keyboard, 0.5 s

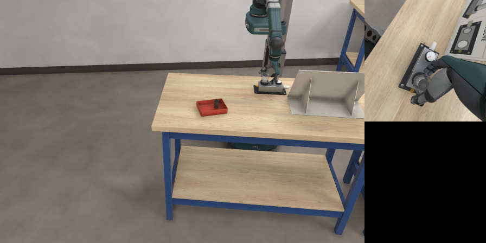R 520 1003 1901, -56 80 22, 74 60 -30, 75, tips 16 2 124, 21 92 125, 4 91 125. Base. Camera 1960, 0 58 82, 100 1 0

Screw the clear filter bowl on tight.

> a1 w3 q55
